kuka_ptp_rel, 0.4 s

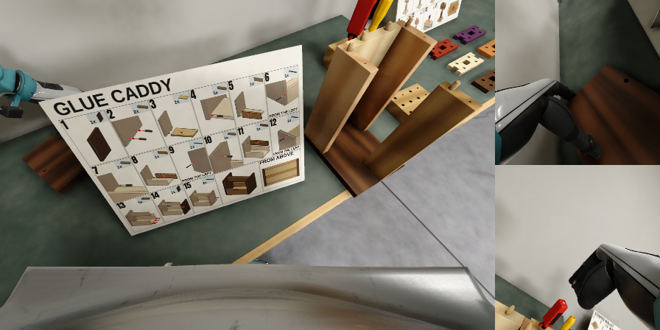R joints 56 53 -7 112 68 -63 7, 581 -299 1182, 58 27 -77, 69 32 64, 0, tips 21 44 80, 18 46 124, 6 44 74. L joints 45 54 -24 73 73 -75 -39, 530 454 827, -15 12 -98, -79 59 19, 96, tips 15 12 123, 21 -106 124, 4 -107 126. Torso joints 264. Base. Head 0 62. Camera 150 0 1299, 47 0 -88, 0 -100 0

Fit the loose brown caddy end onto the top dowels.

L: PTP_REL {A1 -5.52, A2 4.10, A3 3.13, A4 3.08, A5 0.53, A6 2.85, A7 6.72}
